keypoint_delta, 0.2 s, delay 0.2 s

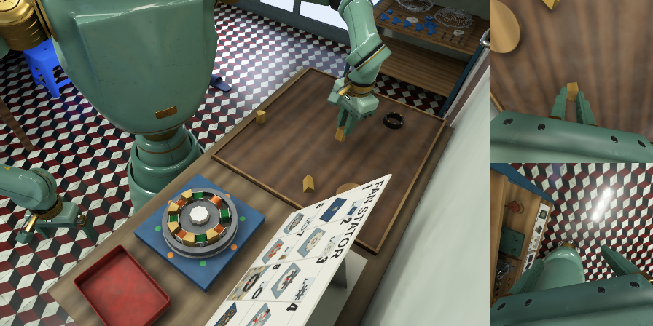R -467 804 442, 0 100 0, -100 0 1, 108. L 269 589 643, -1 100 0, -44 0 90, 18. Base. Camera 1491, 1 75 66, 100 -1 0

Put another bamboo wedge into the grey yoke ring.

R500500500 L467459477505500493493500507 B500500500
